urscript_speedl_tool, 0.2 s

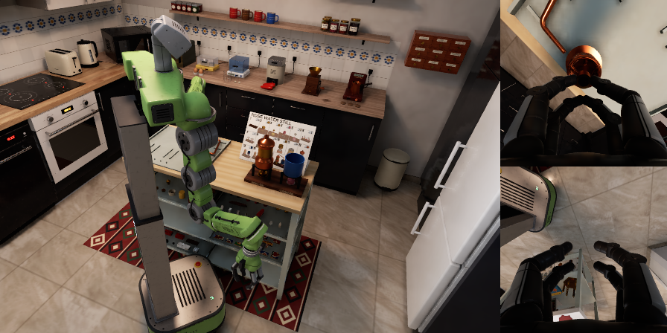R 45 1038 726, -6 100 -8, 78 0 -62, 31, tips 18 -24 147, 18 23 146, -18 24 147, -18 -24 146. L -276 969 1878, 1 100 -3, -87 0 -49, 14, tips 18 15 146, 18 -16 146, -18 -5 146, -18 4 146. Base. Camera 1109, 3 58 82, 100 -6 0

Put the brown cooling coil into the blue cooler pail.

speedl(in_tool([0.000, 0.000, 0.000, 0.00, 0.00, 0.00]), a=5) # right
rq_move(193) # right
set_thumb([0.000, 0.000, 0.000]) # right
set_index([0.000, 0.000, 0.000]) # right
set_middle([0.000, 0.000, 0.000]) # right
set_ring([0.000, 0.000, 0.000]) # right
speedl(in_tool([0.000, 0.001, -0.050, 0.00, 0.00, 0.00]), a=5) # left
rq_move(255) # left
set_thumb([0.000, 0.000, 0.000]) # left
set_index([0.000, 0.000, 0.000]) # left
set_middle([0.000, 0.000, 0.000]) # left
set_ring([0.000, 0.000, 0.000]) # left
set_base([0.000, 0.000, 0.00])
